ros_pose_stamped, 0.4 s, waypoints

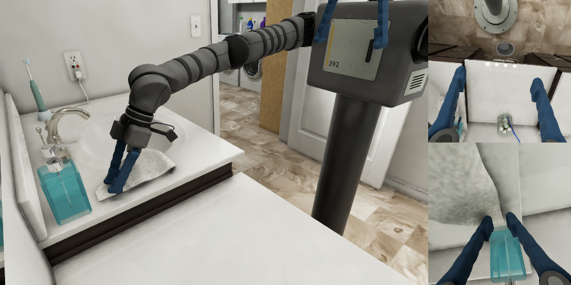R 837 -73 930, 50 2 -87, -4 100 0, 26. L 319 119 1229, 0 0 -100, -4 100 0, 124. Camera 873 480 1301, -44 -76 -47, -86 51 -3
right_pose: {position: {x: 0.8373, y: -0.0728, z: 0.9298}, orientation: {x: -0.019, y: 0.966, z: 0.004, w: 0.257}}
right_gripper: {position: 0.0256}
left_pose: {position: {x: 0.3186, y: 0.1194, z: 1.2287}, orientation: {x: 0.022, y: -1.000, z: 0.001, w: 0.000}}
left_gripper: {position: 0.1240}

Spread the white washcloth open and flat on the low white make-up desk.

right_pose: {position: {x: 0.8402, y: -0.0729, z: 0.9262}, orientation: {x: -0.019, y: 0.966, z: 0.003, w: 0.258}}
left_pose: {position: {x: 0.3185, y: 0.1193, z: 1.2287}, orientation: {x: 0.022, y: -1.000, z: 0.001, w: 0.001}}
